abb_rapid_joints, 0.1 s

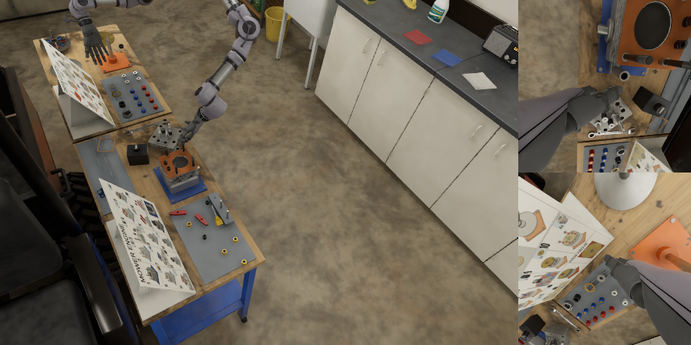R joints 1 5 99 46 -97 97, 410 -134 173, 0 97 -22, 0 -22 -97, 29, tips 55 104 75, 30 144 97, 5 153 102, -20 144 98, -44 122 85. L joints -23 56 79 112 -52 87, 331 485 146, 59 -79 -18, 10 -14 98, 47, tips 76 -81 87, 30 -138 102, 5 -146 109, -16 -106 121, -35 -78 105. Torso joints 682. Base. Camera 823 1522 1256, -44 -44 -78, -78 62 9
T_ROB_R: MoveAbsJ [1.3,5.2,98.6,45.8,-97.0,97.0], vmax, fine, tool0;
T_ROB_R: g_MoveTo 29.3;
T_ROB_R: Set_thumb [55.1,104.1,74.6];
T_ROB_R: Set_index [30.3,143.6,96.7];
T_ROB_R: Set_middle [5.0,153.1,102.3];
T_ROB_R: Set_ring [-20.1,144.3,97.5];
T_ROB_R: Set_little [-44.3,121.9,84.9];
T_ROB_L: MoveAbsJ [-23.4,56.2,79.4,111.5,-51.6,86.8], vmax, fine, tool0;
T_ROB_L: g_MoveTo 46.6;
T_ROB_L: Set_thumb [76.3,-80.8,87.5];
T_ROB_L: Set_index [29.7,-138.3,101.8];
T_ROB_L: Set_middle [5.0,-146.3,109.1];
T_ROB_L: Set_ring [-16.1,-106.2,120.6];
T_ROB_L: Set_little [-34.6,-77.6,105.0];
Set_torso [682.4];
Set_base [0.0,0.0,0.0];

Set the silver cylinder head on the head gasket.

T_ROB_R: Set_thumb [55.5,103.9,74.9];
T_ROB_R: Set_index [30.5,143.8,96.4];
T_ROB_R: Set_middle [5.0,153.2,102.1];
T_ROB_R: Set_ring [-19.6,144.1,97.9];
T_ROB_R: Set_little [-44.3,121.9,84.8];
T_ROB_L: MoveAbsJ [-23.4,56.2,79.5,111.5,-51.6,86.8], vmax, fine, tool0;
T_ROB_L: g_MoveTo 30.2;
T_ROB_L: Set_thumb [59.3,-101.8,75.5];
T_ROB_L: Set_index [30.7,-143.4,96.8];
T_ROB_L: Set_middle [5.0,-153.3,102.0];
T_ROB_L: Set_ring [-20.4,-143.0,98.9];
T_ROB_L: Set_little [-43.1,-116.6,90.8];
